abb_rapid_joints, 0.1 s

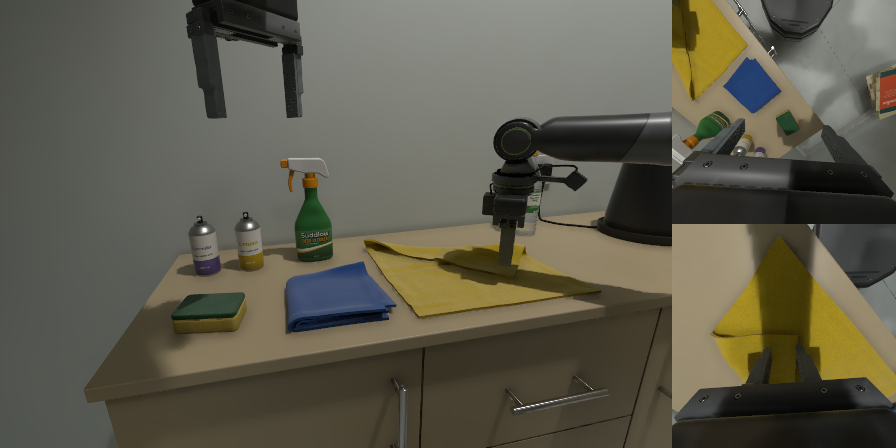R joints -4 26 95 23 -91 -3, 366 -399 43, 0 -4 -100, -7 100 -4, 34. L joints 58 -19 61 -5 -116 26, 598 -42 309, 0 0 -100, 0 100 0, 110. Torso joints 884. Camera 299 244 286, 55 -79 -29, -83 -56 -4
T_ROB_R: MoveAbsJ [-4.4,25.5,95.4,22.9,-90.7,-3.0], vmax, fine, tool0;
T_ROB_R: g_MoveTo 34.0;
T_ROB_L: MoveAbsJ [58.0,-19.3,60.6,-5.0,-115.9,26.1], vmax, fine, tool0;
T_ROB_L: g_MoveTo 110.0;
Set_torso [883.7];

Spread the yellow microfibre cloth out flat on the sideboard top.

T_ROB_R: MoveAbsJ [-4.2,24.2,94.4,20.8,-90.0,2.0], vmax, fine, tool0;
